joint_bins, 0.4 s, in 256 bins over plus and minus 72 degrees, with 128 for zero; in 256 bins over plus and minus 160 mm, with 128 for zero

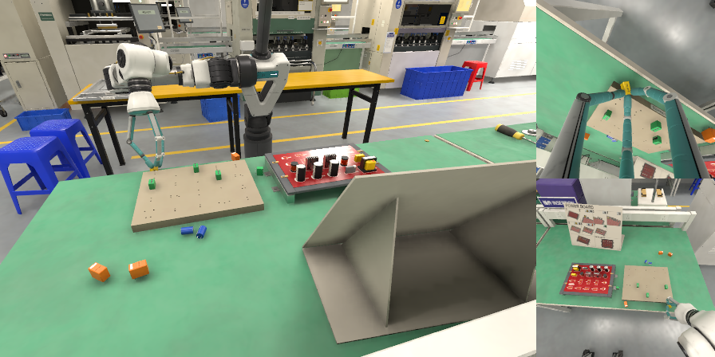R joints 134 91 -96 124 86 -86 -58, 598 -483 17, 39 0 -92, -1 100 -1, 6, tips 0 -7 200, 13 10 201, -1 5 196. Torso joints 110. Base. Camera 1366 -376 398, -81 26 -53, 30 95 0

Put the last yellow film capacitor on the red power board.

127 117 129 116 135 117 127 9 128 128 128 128 128 128 128 128 128 128 128 128 128
